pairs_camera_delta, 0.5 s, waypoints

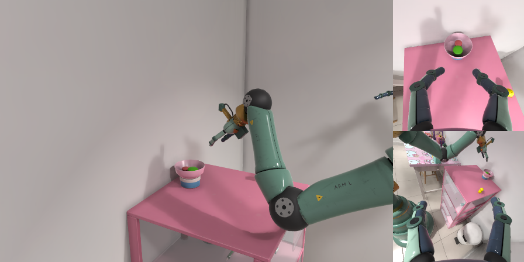R 546 -72 875, -82 52 -23, -52 -51 68, 83, tips 0 -50 96, 0 49 97. L 59 28 859, -49 55 68, 70 -21 68, 37, tips 0 24 97, 0 -24 97. Camera 436, -2 -96 -28

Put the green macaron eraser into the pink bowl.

done
